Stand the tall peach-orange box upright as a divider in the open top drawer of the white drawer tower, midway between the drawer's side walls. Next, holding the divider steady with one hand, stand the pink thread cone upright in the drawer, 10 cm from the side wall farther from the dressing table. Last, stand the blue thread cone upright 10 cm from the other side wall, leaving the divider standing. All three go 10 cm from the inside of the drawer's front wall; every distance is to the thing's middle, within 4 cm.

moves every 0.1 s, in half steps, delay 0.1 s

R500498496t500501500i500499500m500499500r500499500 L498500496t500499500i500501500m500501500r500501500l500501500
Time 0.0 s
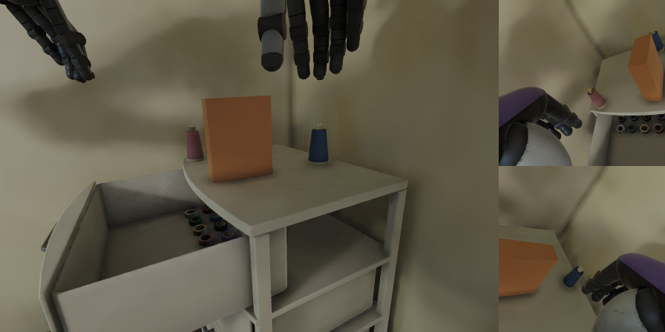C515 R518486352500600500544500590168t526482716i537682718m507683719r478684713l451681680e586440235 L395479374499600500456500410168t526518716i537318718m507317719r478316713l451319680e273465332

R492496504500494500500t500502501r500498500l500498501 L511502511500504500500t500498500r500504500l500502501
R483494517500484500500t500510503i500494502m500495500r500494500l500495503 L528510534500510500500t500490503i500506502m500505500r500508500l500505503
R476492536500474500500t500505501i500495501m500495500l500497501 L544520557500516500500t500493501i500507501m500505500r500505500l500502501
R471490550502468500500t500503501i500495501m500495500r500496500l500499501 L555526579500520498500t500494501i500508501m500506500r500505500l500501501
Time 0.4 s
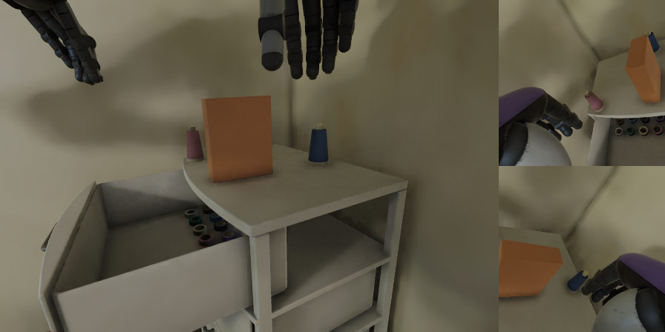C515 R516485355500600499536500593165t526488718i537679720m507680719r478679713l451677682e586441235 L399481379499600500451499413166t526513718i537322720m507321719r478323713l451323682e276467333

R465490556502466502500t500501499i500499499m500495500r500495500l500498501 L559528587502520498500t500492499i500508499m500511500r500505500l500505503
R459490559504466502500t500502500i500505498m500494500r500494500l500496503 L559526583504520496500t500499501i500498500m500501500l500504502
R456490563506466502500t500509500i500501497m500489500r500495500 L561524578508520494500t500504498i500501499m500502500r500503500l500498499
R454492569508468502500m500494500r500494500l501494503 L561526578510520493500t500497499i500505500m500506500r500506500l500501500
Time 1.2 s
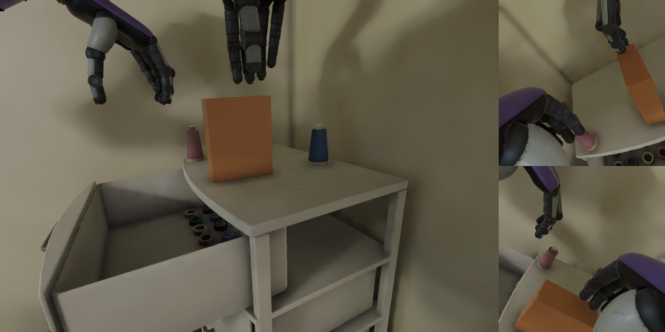C515 R497484387501600495481505598133t527501718i536663719m507658719r478659713l452662689e566440252 L427494417497600496423495436132t526498718i537341719m507340719r478341713l452329685e303472344

R456504561512482501500t500510500i500488500m500495500r500495500l500490502 L561526578510518493500t500488500i500512500m500512500r500511500l500507503
R466502540514490501500t500510500i500495500m500495500r500495500e449500525 L561528576512518493500t500490500i500505500m500505500r500506500l500508503
R483500521t500503500i500495500m500496500e473486514 L559528573512516493500t500490500i500505500m500505500r500512500l500510503
R498496504510502501500t500503500r500497500 L556526569512514495500t500490500i500505500m500505500r500505500l500517502
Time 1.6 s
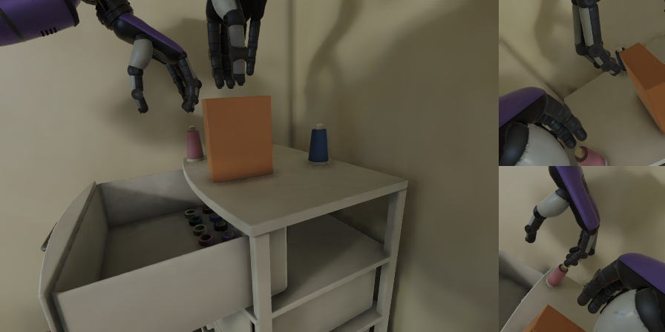C515 R488485400500600496467504594109t527515718i536650719m507649719r478650713l452651691e549438261 L440501435498600495413496451105t526484718i537353719m507353719r478352713l451340689e323471349

R502494496508502502500m500499500 L548518559512510495500t500491500i500505500m500505500r500505500l501515501
Rt500507500i500496500m500499500 L534514540512506495500t500498500i500505500m500505500r500505500l500509500
Rt500501500i500499500 L517506521514502495500t500498500i500505500m500505500
L502500506t500501500i500501500m500501500l500502500
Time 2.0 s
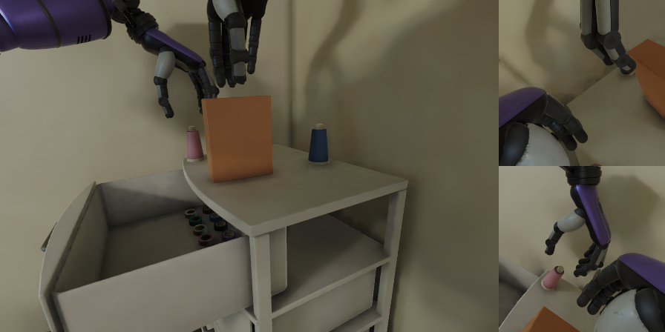C515 R489485401500600500468500595104t527517718i536647719m507647719r478648713l452651691e552436260 L450505447499600495409497460090t526475718i537359719m507358719r478359713l452357691e343465350

Lt500495500i500502500m500501500
L496496494506498498500t500498500i500502500m500502500
Lt500496500i500503500
Lt500501500i500501500
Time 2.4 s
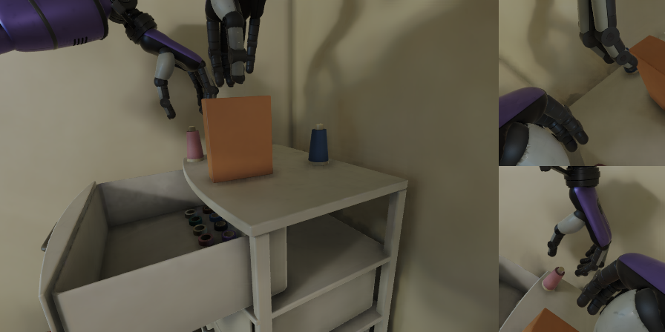C515 R488485400500600500468500595103t526517718i536646719m507647719r478648713l452651691e552436260 L450506448500600500409500459084t527472718i536363719m507362719r478362713l452359691e341467350

hold
hold
R494494492 L496490496
R494494492
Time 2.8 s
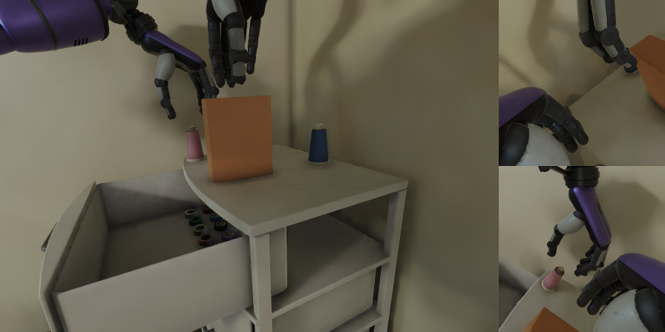C515 R488485400500600500468500595103t526517718i536647719m507647719r478648713l452651691e552436260 L450506448500600500409500459084t526473718i536363719m507363719r478362713l452359691e341467350

L498494496
hold
hold
R498518496t500501500i501498500m500498500r500498500l500498500
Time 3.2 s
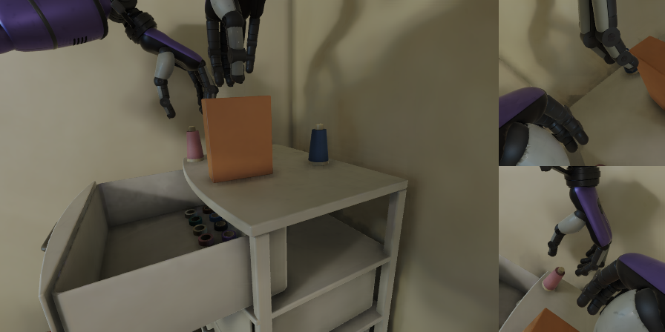C515 R488485400500600500468500595103t526517718i536647719m507647719r478648713l452651691e552436260 L450505448500600500409500459084t526473718i536363719m507363719r478362713l452359691e340467350

R500542494t500502500i501499500m500499500r500493500l500494500
R502560496500498500500t500507500i500496500m500498500
R502564500t500504500i500495500m500495500r500495500l500495500
R500558498t500504500i500495500r500496500l500496500
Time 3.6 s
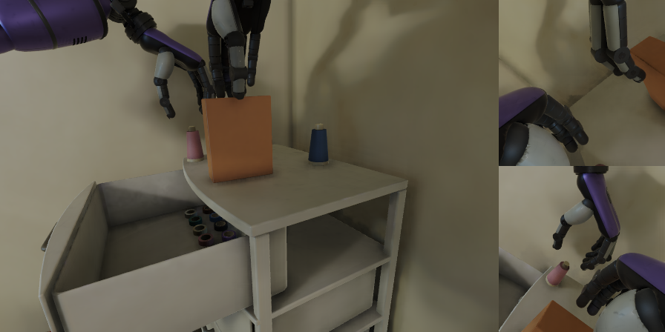C515 R488493400500600500467500594099t527519718i537645719m507645719r478643713l452645691e553440259 L450505448500600500409500459084t526473718i536363719m507363719r478362713l452359691e341467350

R498550496t500504500i500495500m500495500r500495500l500496500
R498534494i500495500m500495500
R500520494502498500500t500507500i500492500m500491500r500494500l500495500
R500508496t500511500i500488500m500488500r500488500l500488500
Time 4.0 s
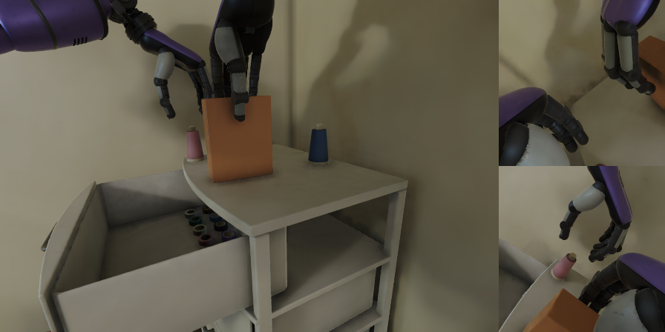C515 R489505400500600500467500594085t527525718i537637719m507637719r478637713l452640691e554447259 L450505448500600500409500459084t526473718i536363719m507363719r478362713l452359691e341467350

R498502496t500511500i500488500m500488500r500488500l500488500
R496500496t499511500i500488500m500488500r500489500l500489500
R496500496t499510500i500495500m500495500r500495500l500495500
R498500494t500503500i500502500m500496500r500497500l500497500
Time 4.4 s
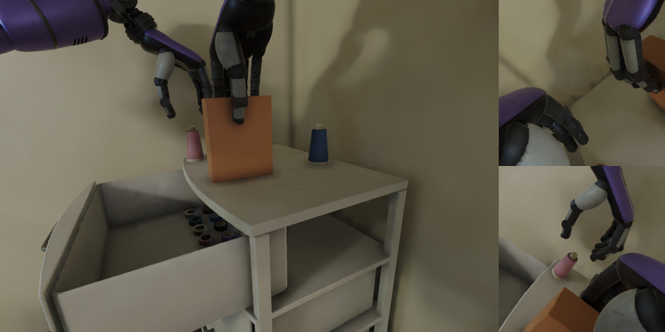C515 R489507400500600501466499594059t527538718i537623719m507623719r478623713l452627691e555448259 L450505448500600500409500459084t526473718i536363719m507363719r478362713l452359691e341467350

R500502494t501503499i500497499m500499499r500495500l500496500
Rt501507498i500493499m500497499r500498500
R498504496t501513497i500491499m500496499r500498499
Ri500494499r500498499
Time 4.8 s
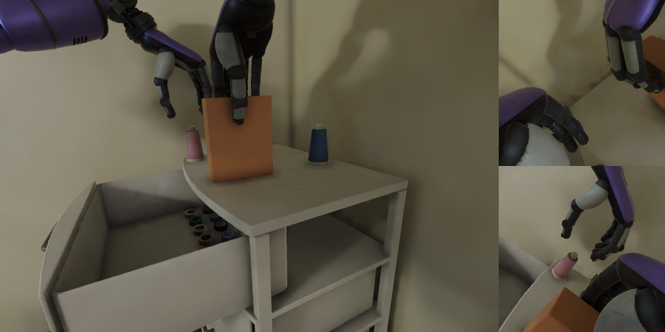C515 R489507400500600501466499594056t527539718i537621719m507621719r478620713l451622691e555448258 L450505448500600500409500459084t526473718i536363719m507363719r478362713l452359691e341467350

R498500496t501514498i499492499m500494499l500497500
R498478494r500498500
R492452492
R463444482
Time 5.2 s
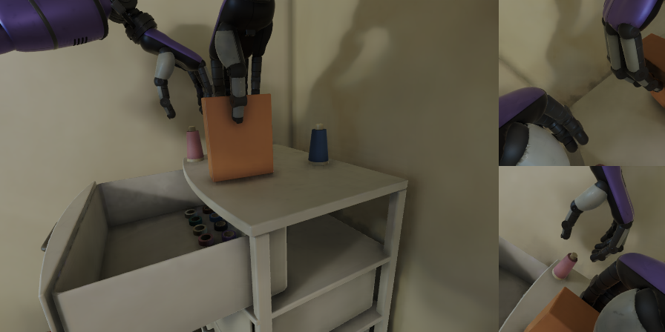C515 R488505400500600500466500594054t527540718i536621720m507620719r478620713l451619691e555448259 L450505448500600500409500459084t526473718i536363719m507363719r478362713l452359691e341467350

R432456468500496500500
R409480461500494498500
R404494464500494498500
R402504464498494498500
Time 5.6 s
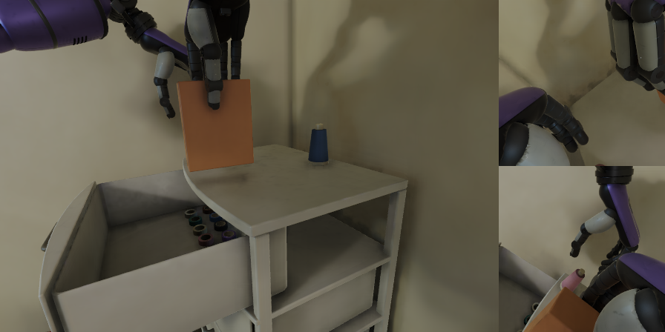C515 R473497394499600501464498593054t527540718i536621720m507620720r478620713l451619691e553443259 L450505448500600500409500459084t526473718i536363719m507363719r478362713l452359691e341467350

R404506462498494500500
R404508462498494500500
R404510462498494500500
R402512464498492502500e445506523
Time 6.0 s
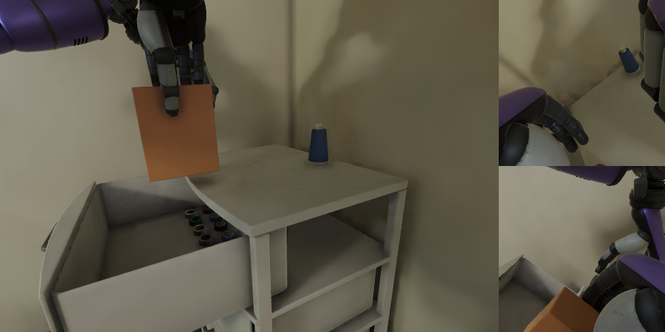C515 R452500386500600501461499592054t527540718i536621720m507620720r478620713l451618691e547442262 L450505448500600500409500459084t526473718i536363719m507363719r478362713l452359691e341467350

R402518466498492502500e447476519
R412528469e449472517
R426530474502496502500t499514497i500491498r500498499
R451532483
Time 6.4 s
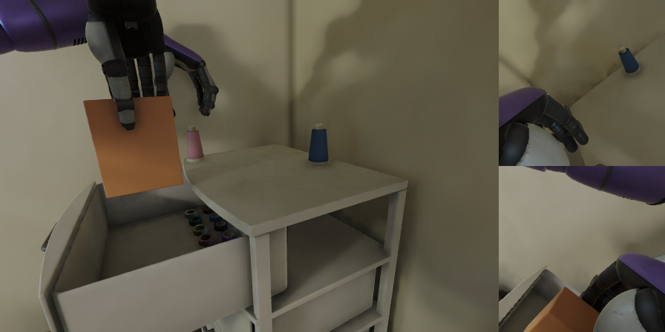C515 R434505381500600499457501590054t527540718i536621720m507620720r478620713l451618691e537436265 L450505448500600500409500459084t526473718i536363719m507363719r478362713l452359691e341467350

R476528493
R492516498
hold
R500496496
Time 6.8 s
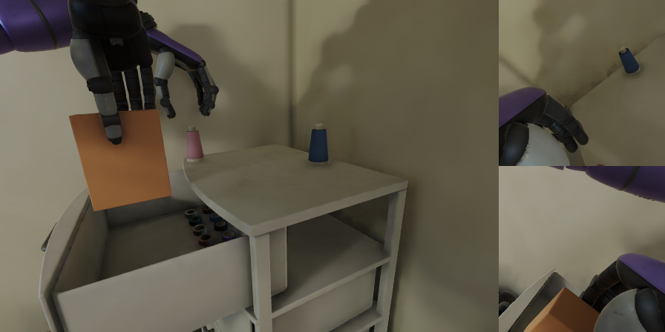C515 R427511379500600500456500590054t527540718i537621720m507620719r478619712l451618691e534438267 L450505448500600500409500459084t526473718i536363719m507363719r478362713l452359691e341467350

R498494494500500500500
hold
R498500496
R496524498
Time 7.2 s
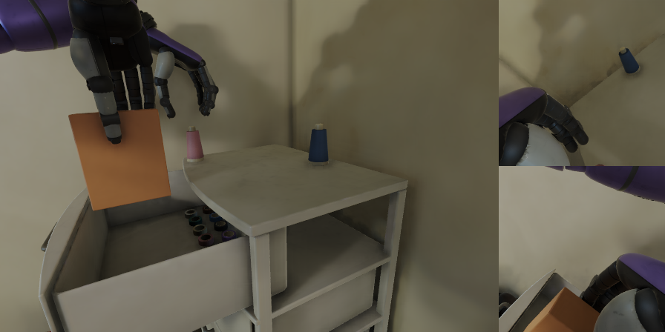C515 R426511379500600500456500590054t526540718i536621720m507620719r478619712l451618691e534438267 L450505448500600500409500459084t526473718i536363719m507363719r478362713l452359691e341467350

R494552500
R494576498
R494590496
R496596494
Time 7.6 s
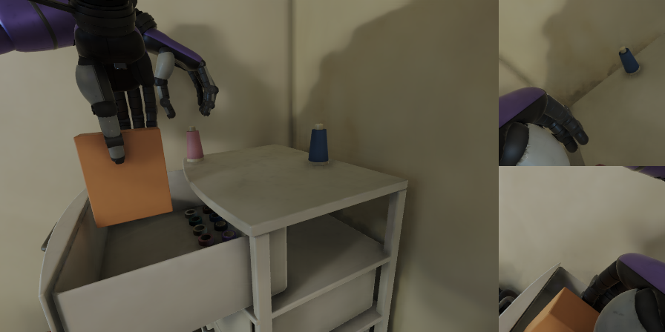C515 R426524379500600499456501590054t526540718i536621720m507620719r478619712l451618691e533443268 L450505448500600500409500459084t526473718i536363719m507363719r478362713l452359691e341467350

R498596494
R498584494
R496570494
R496548496e486558499
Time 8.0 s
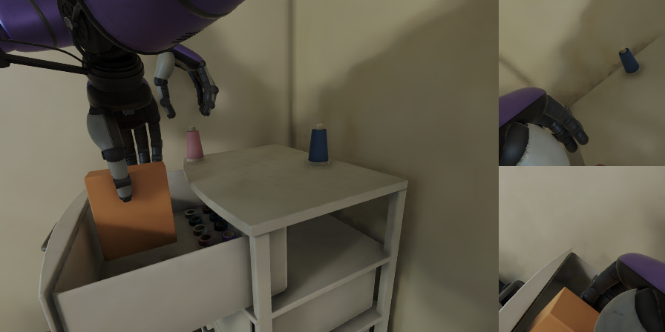C515 R426545379500600499456501590054t526540718i536621720m507620719r478619712l451618691e532455268 L450505448500600500409500459084t526473718i536363719m507363719r478362713l452359691e341467350

R500532496e490556497
R502522494e488548499
R500518494t499511498i500494499m500497499r500499500e486546499
R498510494t500504500i500498500m500499500r500499500
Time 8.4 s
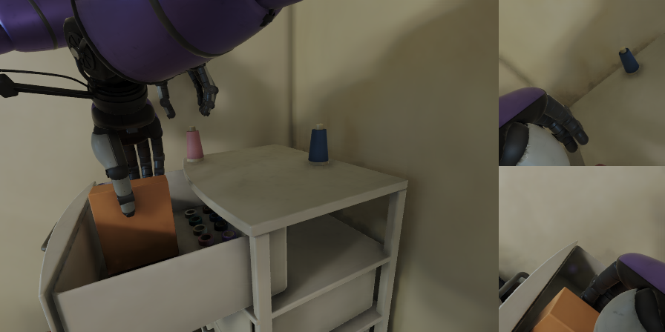C515 R426552379500600500456500590054t526540718i537621720m507620719r478619712l451618691e532463267 L450505448500600500409500459084t526473718i536363719m507363719r478362713l452359691e341467350

R496504494t500499500i500501500m500501500r500501500l500501500
Rt500498500i500502500m500502500r500502500l500503500
Rt500497500i500503500m500503500r500504500l500504500
Rt500497500i500504500m500504500r500505500l500505500
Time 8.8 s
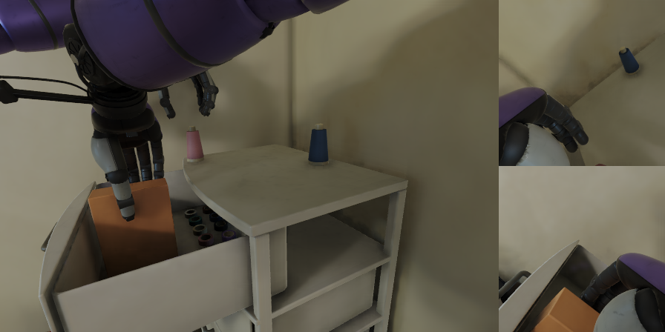C515 R425553379500600500456500590059t526537718i537623720m507622720r478621713l451620691e532466267 L450505448500600500409500459084t526473718i536363719m507363719r478362713l452359691e341467350

Rt500491500i500511500m500512500r500513500l500518500
Rt500494500l500516500
hold
hold
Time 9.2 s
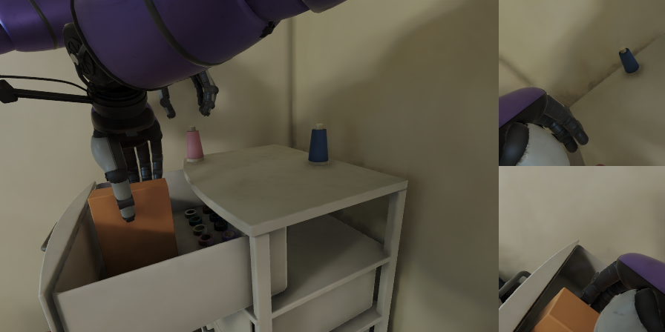C515 R425553379500600500456500590077t526530718i537634720m507634720r478634713l451638691e532466267 L450505448500600500409500459084t526473718i536363719m507363719r478362713l452359691e341467350

R500498496
hold
hold
Rt500508500i500490500m500491500r500492500l500492500 L502516502t500499500m500501500r500501500
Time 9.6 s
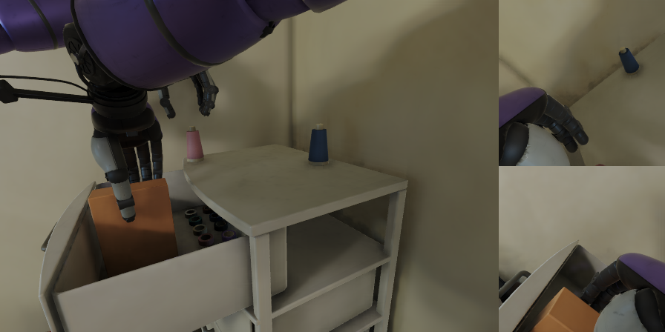C515 R425553379500600500456500590078t526530718i537634720m507635720r478635713l451638691e532466267 L450505448500600500409500459084t526473718i536363719m507363719r478362713l452359691e341467350

Ri500488500m500488500r500488500l500488500 L506536508t500497500i500503500m500504500r500503500l500503500
Rt500507500i500493500m500494500r500495500 L506556504t500495500m500502500r500503500
R500500498t500504500i500496500m500496500r500496500 L502562500t500497500i500503500m500503500r500503500l500502500
Rt500504500 L498558496t500497500i500502500r500503500l500502500e538514496
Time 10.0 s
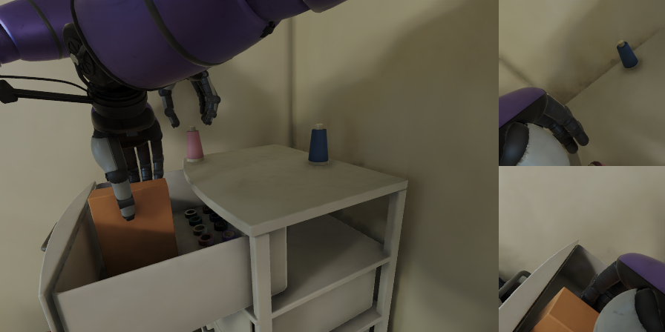C515 R425553379500600500456500590060t526538718i537624720m507625720r478626713l451627691e532466267 L451515450499600500409499459078t527469718i536366719m507365719r478365713l452361691e343470349

Rt500503499i500496499m500498499r500492500l500495500 L496546494t500491498i500505499m500504499r500503500l500503500e536506498
Rt501510498i500493498m500497499l500494500 L498528494t500498500i500502500m500501500
Rt501514497i500491498m500497499 L498520494t500493500i500504500m500503500r500506500l500506500
Rt501512498i500493499 L500512496t500497501i500506501m500506501r500507500l500506500
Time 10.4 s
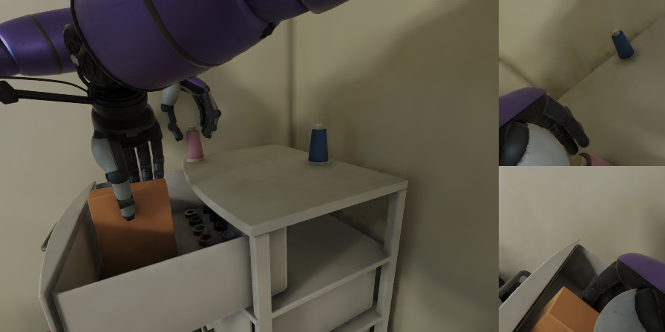C515 R425553379500600500456500590056t527540718i537621719m507622719r478620713l451622691e532466267 L451525450500600500409500459070t527465717i536369719m507368719r478368713l452365691e341475349

Rt500511498i500492499m500497499l501498500 Lt500490500i500511500m500512500r500512500l500511500
Rt500509499i500493499 L498498496t499490500i500512500m500512500r500512500l500511500
Rt500507499i500494499m500498500 L498498496t499490500i500513500m500513500r500512500l500512500
Rt500505499i500496499m500499500 L500500496t500491500i500512500m500512500r500512500l500512500
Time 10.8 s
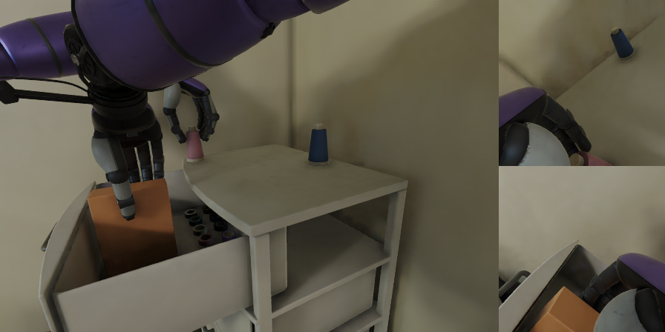C515 R425553379500600500456500590055t527540718i537621720m507621719r478619713l452619691e532466267 L451526450500600500409500459045t526453718i536383720m507382719r479383713l451378691e340476348

Rt500504499r500499500 L500500498t500501500i500503500m500502500r500505500l500506500
Rt500503500i500497500m501500500 L498502498t501494498i500503498m500498499
Rt500503500i500498500 L498500496t502484495i500506497m500499498
Rt500503500 L498476496t502479494i500509497m500503498
